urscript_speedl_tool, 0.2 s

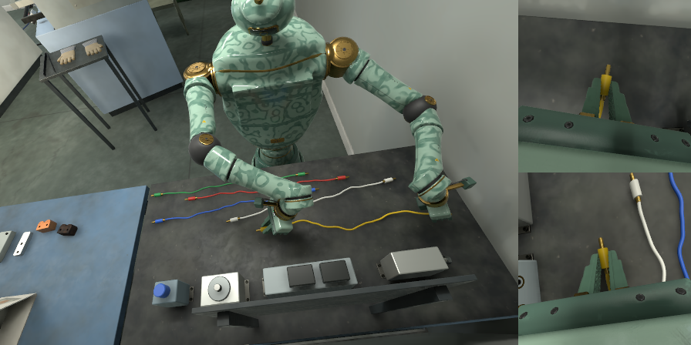R -70 760 284, -51 86 -9, -17 0 99, 13. L 487 761 308, 52 85 -5, -10 0 -100, 13. Base. Camera 809, -10 83 55, 99 12 0

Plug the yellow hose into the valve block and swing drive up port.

speedl(in_tool([0.126, -0.067, -0.038, 0.36, -0.01, -0.59]), a=5) # right
rq_move(255) # right
speedl(in_tool([-0.119, 0.084, -0.179, -0.34, -0.04, 0.56]), a=5) # left
rq_move(255) # left
set_base([0.000, 0.000, 0.00])
